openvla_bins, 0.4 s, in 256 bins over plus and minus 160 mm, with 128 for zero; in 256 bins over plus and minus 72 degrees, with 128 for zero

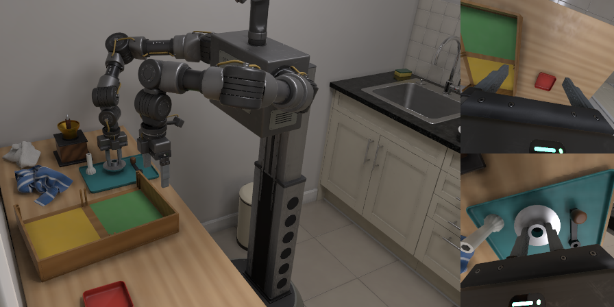R -476 33 1875, -4 87 49, 87 -21 45, 33. L -210 54 1285, -4 87 49, 53 43 -73, 110. Base. Camera 1010, 5 -87 -49

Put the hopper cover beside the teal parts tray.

128 138 134 128 128 128 0 128 128 128 128 128 128 255 128 128 128
